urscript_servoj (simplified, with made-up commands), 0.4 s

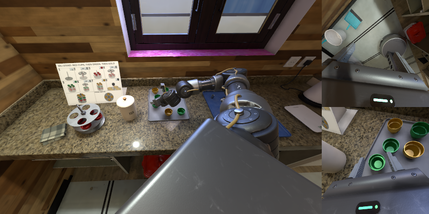R joints 56 72 -79 123 -28 -53 -68, 542 -410 72, 76 -7 -64, -9 -100 0, 64. L joints -9 125 8 133 -63 23 144, 337 459 241, 0 0 -100, 0 -100 0, 110. Torso joints 729. Base. Head -43 47. Camera 108 -54 601, 50 -47 -73, -68 -73 0
right: servoj([0.9823, 1.2518, -1.3831, 2.1417, -0.4845, -0.9176, -1.1930])
right: rq_move(108)
left: servoj([-0.1533, 2.1885, 0.1383, 2.3185, -1.0982, 0.4035, 2.5094])
left: rq_move(0)
set_torso([0.729])
set_base([0.000, 0.000, 0.0000])
set_head([-0.7516, 0.8188])

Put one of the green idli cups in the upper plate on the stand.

right: servoj([0.9165, 1.2306, -1.4018, 2.0999, -0.3401, -0.9203, -1.3058])
left: servoj([-0.1521, 2.1878, 0.1375, 2.3187, -1.0986, 0.4033, 2.5089])
set_base([0.000, 0.000, -0.0003])
set_head([-0.7496, 0.8198])
